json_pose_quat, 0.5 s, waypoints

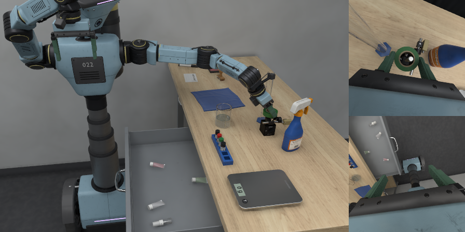R 422 11 572, 0 0 -100, 0 -100 0, 110. L 374 778 266, -5 57 -82, 99 10 0, 61. Camera 1503 195 951, -85 12 -51, 14 99 0
{"right": {"position": [0.422, 0.011, 0.572], "rotation": [0.000, -1.000, 0.000, 0.000], "gripper": 0.110}, "left": {"position": [0.374, 0.778, 0.266], "rotation": [0.222, -0.639, -0.708, -0.203], "gripper": 0.061}}

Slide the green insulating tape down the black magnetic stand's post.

{"left": {"gripper": 0.084}}
